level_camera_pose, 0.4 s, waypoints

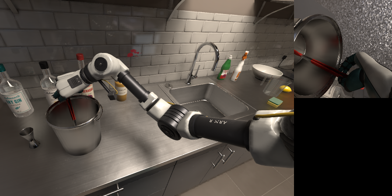R -287 343 452, -55 68 49, -65 2 -76, 8, tips 14 36 123, 23 60 123, 7 59 124, -10 43 56, -22 42 51. Camera 1469, 5 59 81, 100 -9 0
R428586363445568549435502424008t500500500i500500500m500500500r500500500l500500500

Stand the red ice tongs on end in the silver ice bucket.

R428587363446569549435503424019t500491500i500509501m500509500r500500501l501499501
